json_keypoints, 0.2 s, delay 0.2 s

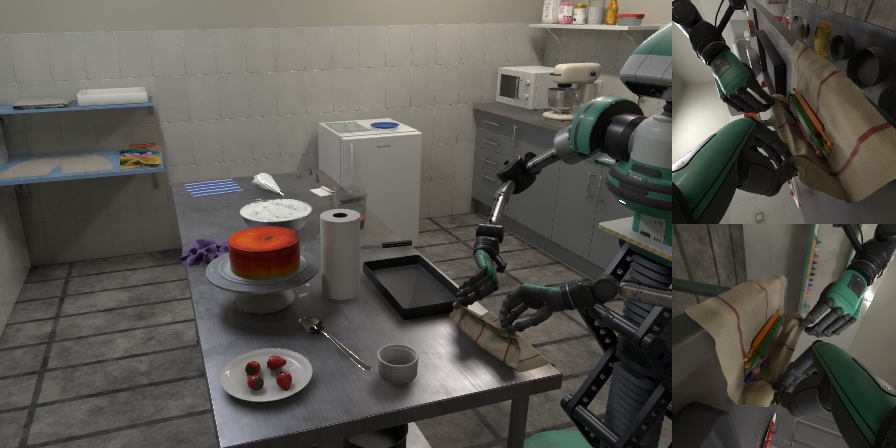R 495 -97 908, 83 9 -55, -11 99 1, 0, tips 13 38 125, 21 50 125, 4 50 126, -13 47 122, -28 49 109. L 476 66 915, 84 4 -55, -6 100 -1, 0, tips 15 -42 122, 21 -57 125, 4 -56 124, -12 -53 122, -27 -56 110. Base. Camera 1228 1047 1594, -31 -89 -34, -94 33 -1
{"right": {"points": [395.4, -108.7, 973.9, 496.2, -107.3, 908.0, 494.0, -87.4, 908.2], "thumb": [12.8, 37.7, 125.0], "index": [21.1, 49.6, 125.4], "middle": [3.7, 50.4, 126.2], "ring": [-12.5, 46.9, 121.8], "little": [-27.5, 49.3, 109.1]}, "left": {"points": [376.1, 61.4, 980.9, 475.8, 76.3, 915.1, 476.9, 56.4, 915.3], "thumb": [15.3, -42.2, 122.0], "index": [21.0, -56.8, 124.6], "middle": [4.1, -56.0, 124.5], "ring": [-12.5, -53.3, 121.7], "little": [-27.3, -55.5, 109.6]}, "base": [0.0, 0.0, 0.000]}

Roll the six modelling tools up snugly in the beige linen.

{"right": {"points": [378.3, -110.2, 950.5, 489.8, -108.3, 905.0, 487.7, -88.4, 905.1], "thumb": [15.7, 51.0, 120.9], "index": [20.4, 41.4, 122.7], "middle": [4.6, 47.0, 124.3], "ring": [-12.6, 46.9, 121.8], "little": [-27.9, 49.8, 109.1]}, "left": {"points": [358.3, 60.1, 957.8, 468.8, 75.8, 912.4, 469.8, 55.5, 912.5], "thumb": [15.6, -46.2, 120.6], "index": [20.7, -53.5, 123.3], "middle": [4.1, -55.4, 124.3], "ring": [-12.5, -53.4, 121.7], "little": [-27.3, -56.1, 109.6]}, "base": [0.1, 0.0, 0.000]}
